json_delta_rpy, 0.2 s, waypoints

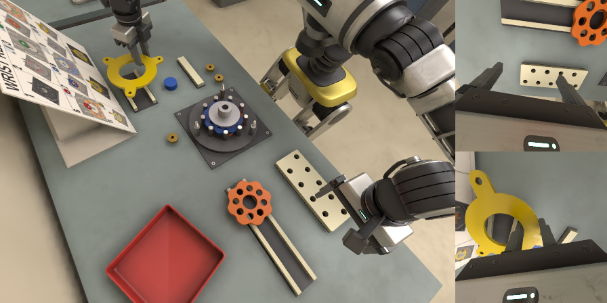R 489 -230 65, -1 -1 -100, -77 -64 1, 32. L 269 434 115, 0 0 -100, 0 -100 0, 110. Base. Camera 547 384 566, -27 -37 -89, -89 45 8

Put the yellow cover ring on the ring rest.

{"right": {"position": {"x": 0.2, "y": 0.9, "z": -25.0}, "rotation": {"roll": 0.1, "pitch": -0.4, "yaw": -0.4}, "grip": 0.00}, "left": {"position": {"x": 0.1, "y": 0.5, "z": 0.2}}, "base": {"forward": -0.1, "left": 0.0, "turn_left": 0.0}}
